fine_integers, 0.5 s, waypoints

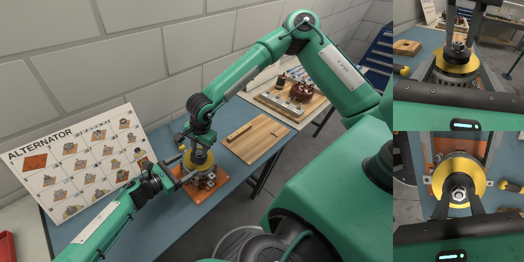R 458 105 151, 0 1 -100, 95 32 0, 36. L 450 169 128, 8 -99 -10, -100 -8 0, 84. Base. Camera 112 369 700, 57 -41 -71, -58 -82 1
45776,10536,15120,-18242,-25493,-45,3611,44994,16873,12766,13378,-12407,12192,8418,0,0,0

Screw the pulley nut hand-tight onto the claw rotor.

45679,10594,15070,-9601,-29835,29,3611,44982,16898,12729,13379,-12404,12192,8419,-4,5,4
